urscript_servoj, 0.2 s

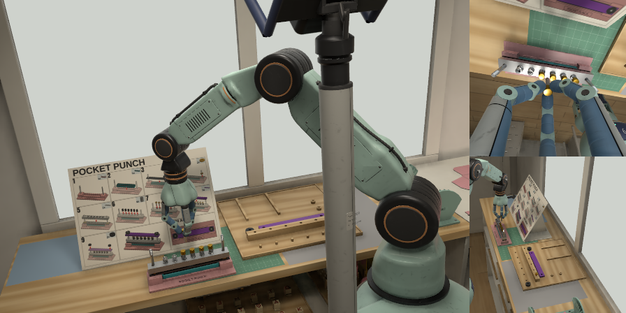R joints -39 35 88 -4 54 161, 438 345 142, 0 -1 -100, -51 -86 1, 9, tips 0 -12 146, 11 6 146, -12 6 146. Torso joints 322. Base. Camera -601 646 787, 84 -38 -38, -44 -90 -7
servoj([-0.6722, 0.6186, 1.5412, -0.0617, 0.9338, 2.8130])
rq_move(239)
set_thumb([0.000, -0.012, 0.146])
set_index([0.011, 0.006, 0.146])
set_middle([-0.012, 0.006, 0.146])
set_torso([0.322])
set_base([0.000, 0.000, 0.0000])

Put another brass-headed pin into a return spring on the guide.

servoj([-0.7093, 0.6724, 1.4705, -0.0577, 0.9477, 2.8471])
rq_move(255)
set_thumb([0.000, -0.007, 0.144])
set_index([0.003, 0.001, 0.142])
set_middle([-0.003, 0.002, 0.142])
set_base([0.000, 0.000, 0.0001])
